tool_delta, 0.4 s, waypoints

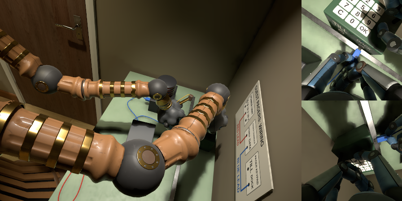R 357 726 553, 24 95 20, -2 -20 98, 0, tips 0 35 115, 21 1 177, 0 -7 140, -22 0 179. L 236 781 595, 50 86 5, 78 -43 -45, 0, tips 0 -35 114, 11 0 178, 0 8 139, -10 1 178. Base. Camera 832, 9 72 69, 99 -13 0

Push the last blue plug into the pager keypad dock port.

R501500504500500500500t500499506i505495503m500494491r500500500 L499502505503501502500t500501505i488501493m500505492r512499493 B500500500
